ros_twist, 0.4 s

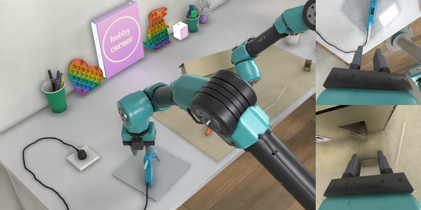R 723 -297 34, 49 -22 -85, -43 -90 -1, 45. L 650 285 220, 9 -11 -99, -79 -62 0, 30. Camera -161 956 1278, 56 -52 -65, -73 -68 -8

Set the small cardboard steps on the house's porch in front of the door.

right_twist: {linear: {x: -0.001, y: 0.000, z: -0.011}, angular: {x: 0.00, y: 0.00, z: 0.00}}
right_gripper: {position: 0.042}
left_twist: {linear: {x: 0.000, y: 0.000, z: 0.000}, angular: {x: 0.00, y: 0.00, z: 0.00}}
left_gripper: {position: 0.030}
